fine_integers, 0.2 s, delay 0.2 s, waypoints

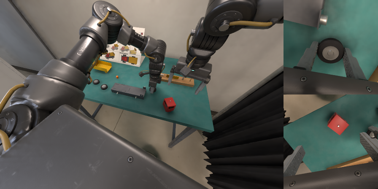R 457 6 222, 0 0 -100, 0 100 0, 110. L 556 175 20, 0 0 -100, 98 21 0, 49. Base. Head 28 52. Camera 117 35 532, 55 29 -79, 46 -89 0
45733,598,22224,4,-31408,2,11000,55610,17501,2046,19684,24454,56,4913,0,0,0,4824,9054

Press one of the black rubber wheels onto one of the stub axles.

45673,579,22259,4,-31415,-1,11000,55453,17497,4725,19787,24438,-6,3948,0,1,0,4824,9054
